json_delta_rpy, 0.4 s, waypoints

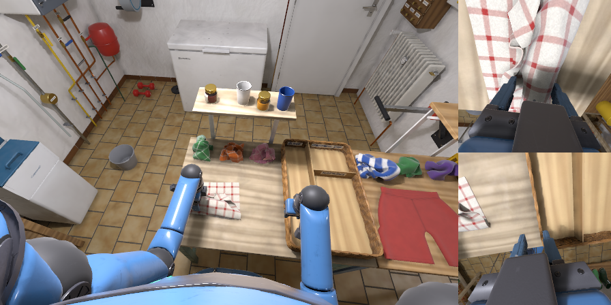R 376 -205 172, 14 0 -99, -1 -100 0, 34. L 445 184 42, -6 0 -100, -100 0 6, 73. Base. Head 6 54. Camera 102 7 918, 58 6 -81, 10 -99 0

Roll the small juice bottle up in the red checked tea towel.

{"right": {"position": {"x": 0.2, "y": 0.1, "z": -0.2}, "rotation": {"roll": 0.1, "pitch": 0.5, "yaw": 0.5}}, "left": {"position": {"x": -2.7, "y": -0.5, "z": -4.2}, "rotation": {"roll": 0.3, "pitch": -15.7, "yaw": -0.1}, "grip": 0.79}, "base": {"forward": 0.2, "left": 0.4, "turn_left": 0.0}}
